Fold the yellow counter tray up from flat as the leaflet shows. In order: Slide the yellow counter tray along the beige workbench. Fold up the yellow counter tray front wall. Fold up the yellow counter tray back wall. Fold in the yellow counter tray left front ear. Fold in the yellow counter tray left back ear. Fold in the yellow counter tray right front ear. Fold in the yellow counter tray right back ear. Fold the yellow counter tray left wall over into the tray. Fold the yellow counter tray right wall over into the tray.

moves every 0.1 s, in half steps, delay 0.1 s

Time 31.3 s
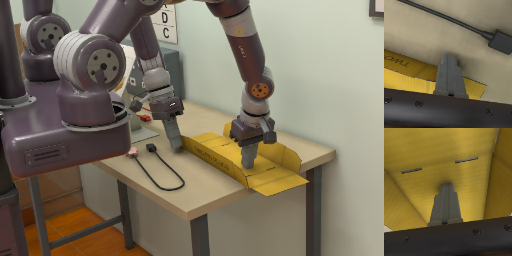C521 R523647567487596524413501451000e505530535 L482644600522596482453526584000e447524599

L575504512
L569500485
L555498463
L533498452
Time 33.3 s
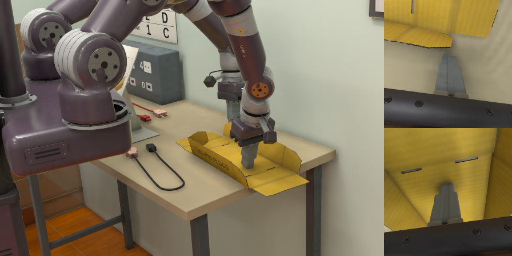C521 R523647567487596524413500452000e506530535 L521645628498598481451516586000e476543616

L448498451487500490500
L442498452493500495500
L457500444496500499500
L482500437
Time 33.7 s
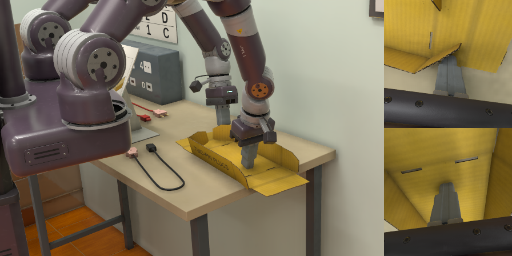C521 R523647567487596524413500452000e506530535 L512645616504596473452525584000e472535613

L507500436
L527500449
L533500464
L527500479
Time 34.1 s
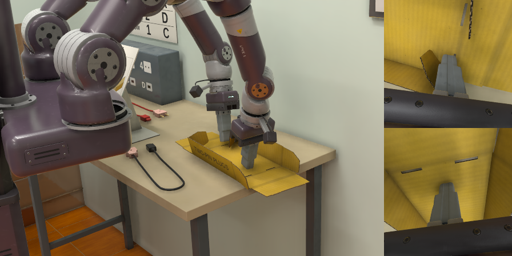C521 R523647567487596524413500452000e506530535 L514645604503596473452525584000e474533606

L519500491
hold
hold
hold
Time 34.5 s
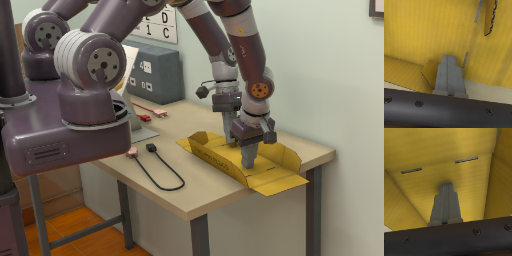C521 R523647567487596524413500452000e506530535 L517645602503596473452526584000e475534604

hold
L502500500
L504502501
hold
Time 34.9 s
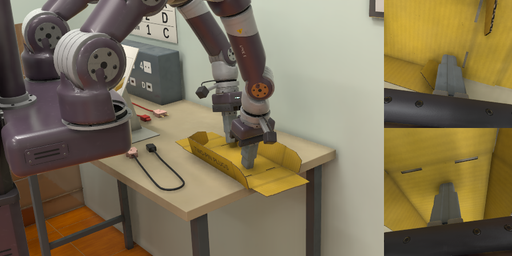C521 R523647567487596524413500452000e506530535 L517645602504596473452526584000e475534604

hold
L502500500
hold
hold
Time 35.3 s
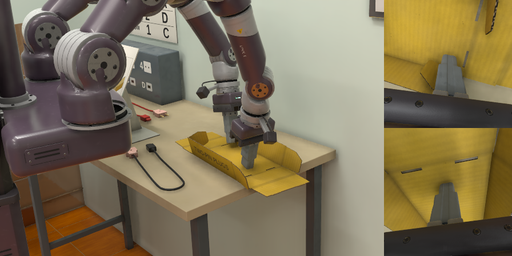C521 R523647567487596524413500452000e506530535 L517645602504596473452526584000e476535605

hold
L479498491501500496500
L457496478501498492500
L448496467501496490500
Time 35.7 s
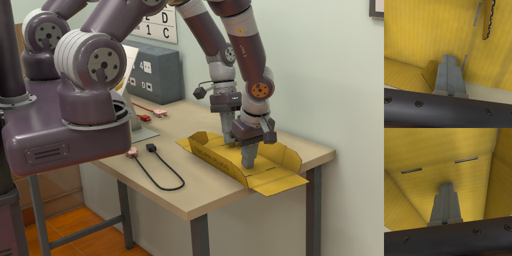C521 R523647567487596524413500452000e506530535 L514645601506596473453527584000e475533604

L455498462501496490500
L483506463503498492500
L510514469505498495500
L515518482
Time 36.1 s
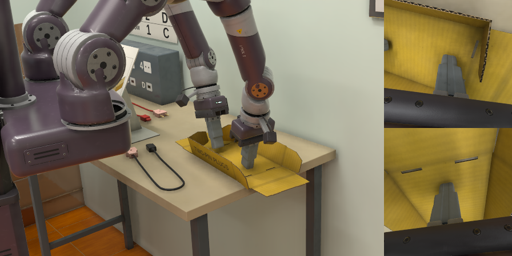C521 R523647567487596524413501452000e506530535 L507645594513596475453528583000e470528600

R496518497500502502500 L505518493
R499492494497518504500 L502516498
R502460488495534507500 L500518498
R502426482495548509500
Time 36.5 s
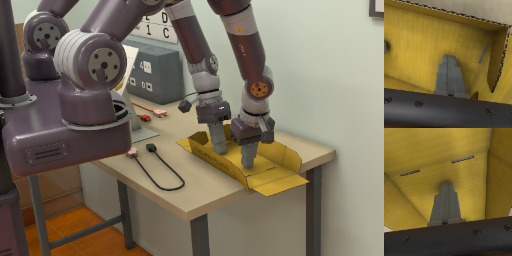C521 R523645567488596524408498460000e505529535 L509648592514596476452528583000e471530598

R498418473494558511500
R487440462494564513500
R476468452494568515500
R465488445494568515500
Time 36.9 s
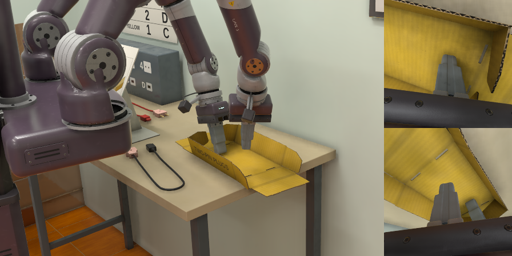C521 R522631560491596526401490503000e501515529 L509648592514596476452528583000e471530598

R460498440494568515500
R458500440494568515500
R460506440496566516500
R471528448496564516500
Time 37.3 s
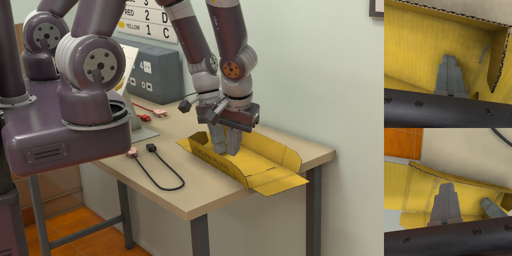C521 R513630547494596527417480552000e497510522 L509648592514596476452528583000e471530598

R484552453496562516500
R498566467498550512500
R514564484499536508500
R541542508499520504500
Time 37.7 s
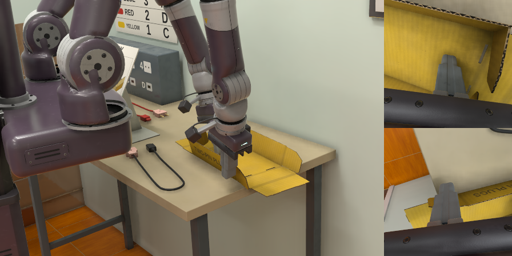C521 R511642539496596528447474581000e498517516 L509648592514596476452528583000e471530598

R565514529
R562502547
R545500557
R518498563
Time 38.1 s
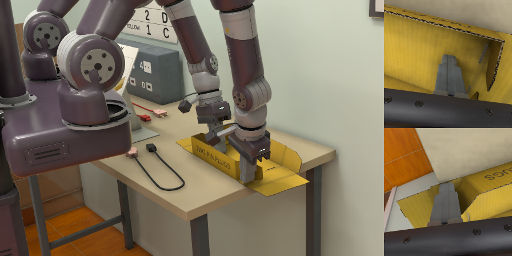C521 R523645546496596528452474584000e507523520 L509648592514596476452528583000e471530598

R493498566
R477498553
R469496534 L500516498
R473498519500500500500
